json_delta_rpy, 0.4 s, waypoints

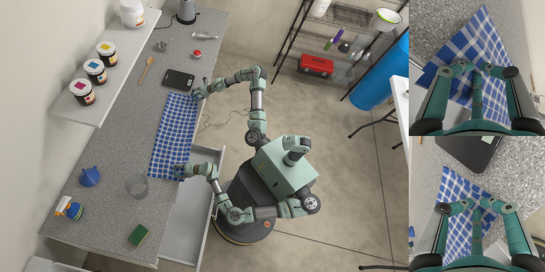R 97 -778 948, 46 -49 -74, -51 54 -67, 16, tips 0 -16 147, 14 8 146, -14 8 146. L 474 -356 928, 54 -60 -59, 39 -44 81, 15, tips 0 16 147, 14 -6 146, -14 -6 147. Camera 765 154 2348, -34 -38 -86, -84 53 10

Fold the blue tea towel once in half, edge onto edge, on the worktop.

{"right": {"position": {"x": 0.2, "y": 0.1, "z": 0.2}, "index": {"index_x": -0.1, "index_y": -0.2, "index_z": 0.0}, "middle": {"middle_x": 0.0, "middle_y": 0.6, "middle_z": 0.1}}, "left": {"position": {"x": -22.1, "y": 21.0, "z": -1.0}, "rotation": {"roll": -0.8, "pitch": -0.8, "yaw": 0.6}, "grip": 0.12, "thumb": {"thumb_x": 0.0, "thumb_y": 0.2, "thumb_z": -0.1}, "index": {"index_x": 0.0, "index_y": -3.0, "index_z": 0.0}, "middle": {"middle_x": 0.5, "middle_y": -4.0, "middle_z": -0.3}}}
